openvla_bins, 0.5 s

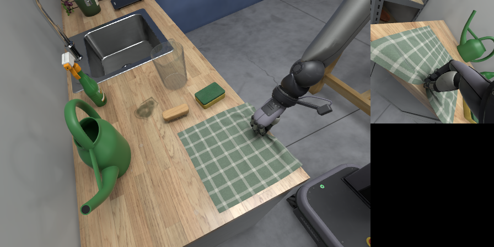R 235 27 579, 17 55 82, -90 43 -10, 0, tips 11 31 106, 18 39 105, 3 39 105, -11 39 102. Camera 543, -18 -55 -82

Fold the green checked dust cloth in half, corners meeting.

117 116 105 128 129 127 0 128 128 128 128 128 128 128 128 128 128 128 128
